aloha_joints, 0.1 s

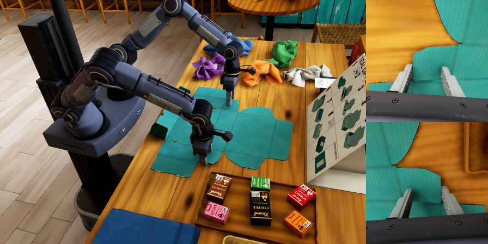R joints -4 49 -5 73 -9 59 6, 584 -172 19, 0 16 -99, 0 -99 -16, 50. L joints 3 49 6 73 -18 60 11, 582 185 19, 0 -15 -99, 1 -99 15, 50. Torso joints 431. Base. Camera 842 -902 808, -33 71 -63, 93 35 -9
[0.055, 0.850, 0.110, 1.270, -0.322, 1.050, 0.190, 0.46, -0.076, 0.859, -0.083, 1.267, -0.152, 1.025, 0.100, 0.45, 0.431, 0.000, 0.000, 0.000]

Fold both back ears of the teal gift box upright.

[0.080, 0.832, 0.140, 1.271, -0.286, 1.057, 0.164, 0.45, -0.049, 0.844, -0.052, 1.259, -0.119, 1.043, 0.068, 0.45, 0.431, 0.000, 0.000, 0.000]
